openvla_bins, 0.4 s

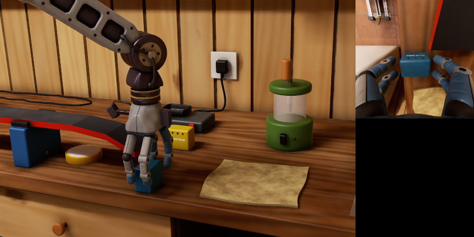R -59 108 1107, 4 95 30, 39 -29 88, 78, tips 18 -47 146, 18 47 146, -18 47 146, -18 -47 146. Base. Camera 1337, -4 -95 -30

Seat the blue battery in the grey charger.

128 134 130 128 128 128 152 128 130 128 128 126 128 128 126 128 128 130 128 128 128 128
